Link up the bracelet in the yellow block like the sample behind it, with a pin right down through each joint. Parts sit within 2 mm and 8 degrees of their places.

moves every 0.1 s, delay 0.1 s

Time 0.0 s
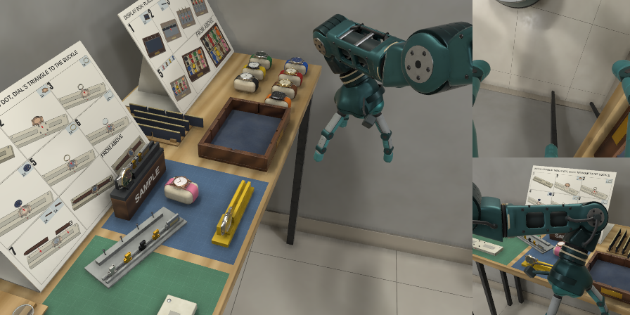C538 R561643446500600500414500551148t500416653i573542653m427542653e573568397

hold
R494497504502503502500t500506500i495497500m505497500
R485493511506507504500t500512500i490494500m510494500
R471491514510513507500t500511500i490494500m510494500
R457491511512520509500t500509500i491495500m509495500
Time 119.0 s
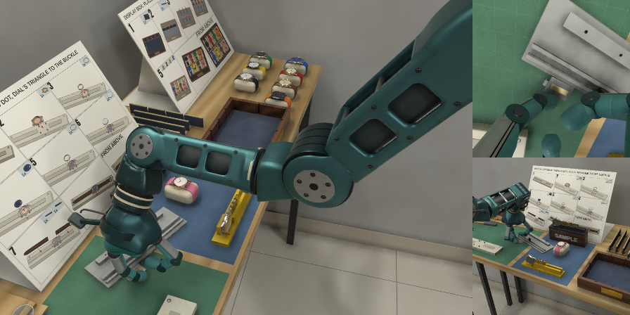C538 R458660373503600497562500579010t500500653i517510613m483510613e528590364

R498499501
R499498501
R499498501
R499498500
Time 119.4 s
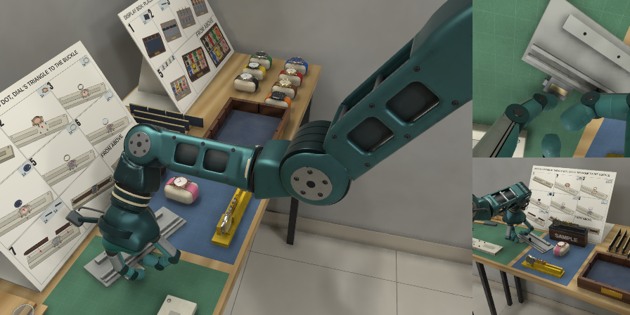C538 R457659374503600498562500579010t500500653i517510613m483510613e527590365

R499497500
R499496501
R499496502
R498497502
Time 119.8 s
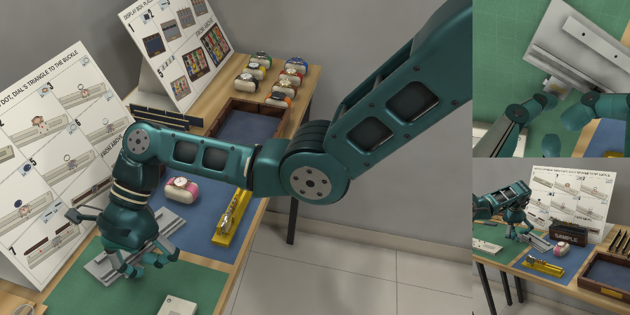C538 R457658374503600498562500579010t500500653i517510613m483510613e527590365

R498498502
R498498502t500501499
R499497502
R499497502
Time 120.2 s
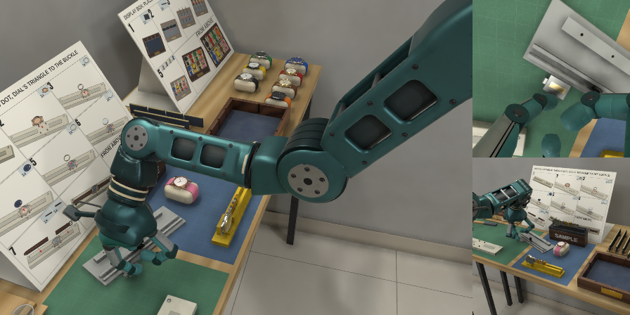C538 R456657375503600498562500579010t500500652i517510613m483510613e526589365

R498497501
R497498501
R498498502t500499501
R498498502
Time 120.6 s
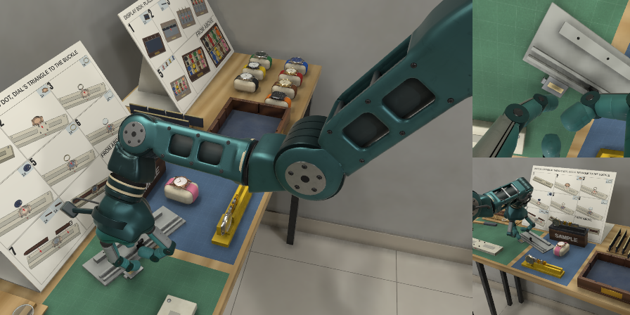C538 R455656375503600498562500579011t500501652i517510613m483510613e525589366

R498498502
R498499502
R497499502
R497498502
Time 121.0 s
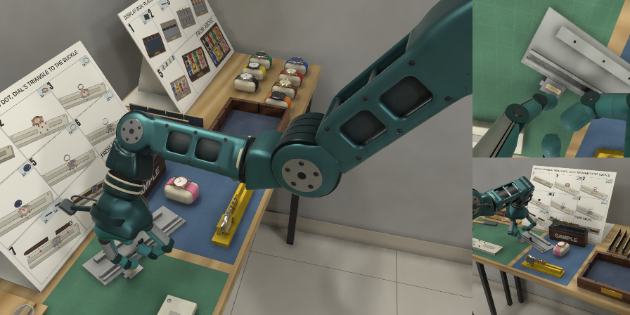C538 R454655376503600498562500579010t500500653i517510613m483510613e524588366

R498498502
R498499502
R498500502
R498500502
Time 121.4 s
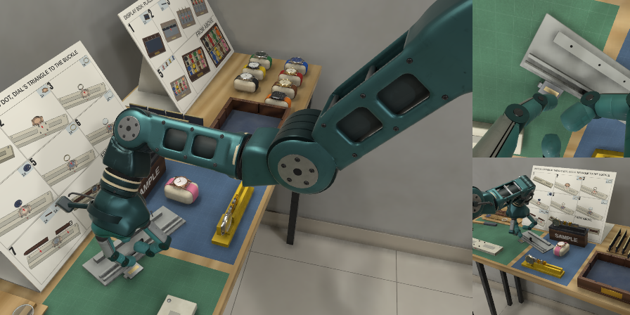C538 R453654377503600498562500579010t500500653i517510613m483510613e523587367

R497500502
R497500502
hold
hold
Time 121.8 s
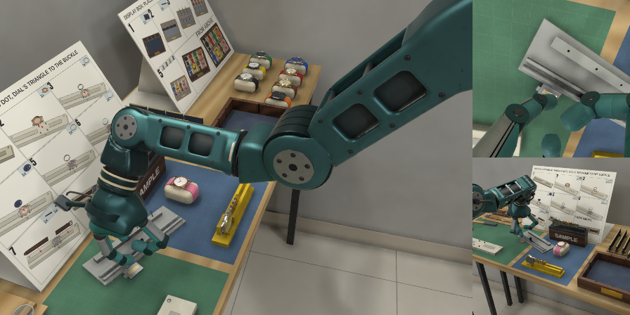C538 R452654378503600498562500579010t500500653i517510613m483510613e521586368

hold
R500498500
R500496500
R500494500
R500493499
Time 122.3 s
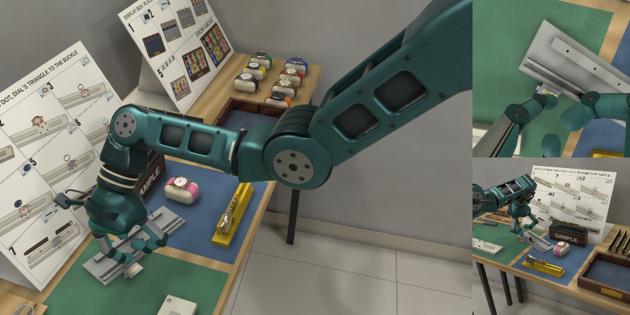C538 R452654378503600498562500579010t500500653i517510613m483510613e521586368

R500487499
R500483499
R500488500
hold
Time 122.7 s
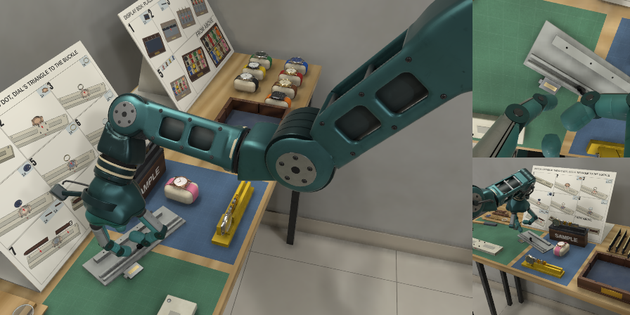C538 R452648378502600498562500579010t500500653i517510613m483510613e522586367

R500499501
hold
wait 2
R501501499501501499500
R501502497503501498500
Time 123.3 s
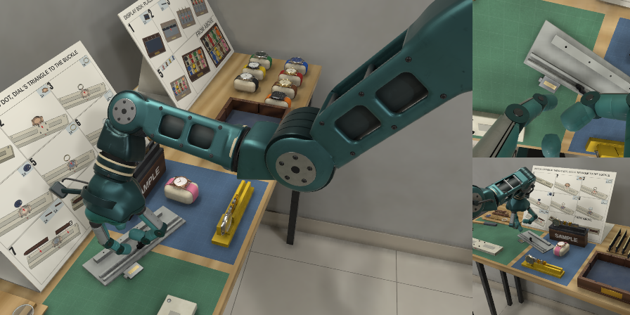C538 R452647378503600498562500579010t500500653i517510613m483510613e522586367

R503504495505501496500
R504506494507502495500
R505509492510503493500
R506512491512504491500
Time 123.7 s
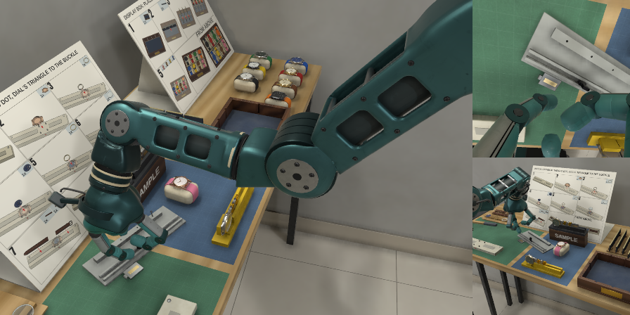C538 R453649376509599506564489576010t500500653i517510613m483510613e522587365

R506514491513504490500
R504514493513504490500
R502513495511503492500
R501512497509502494500
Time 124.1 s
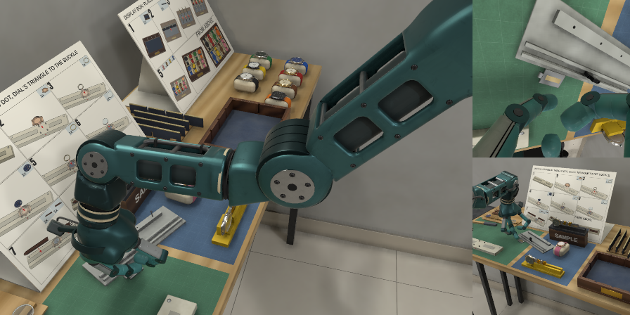C538 R456655373523595522565469569010t500500653i517510613m483510613e518585359

R501509499505501497500
R501507499
R500504500500500500500
R500502500
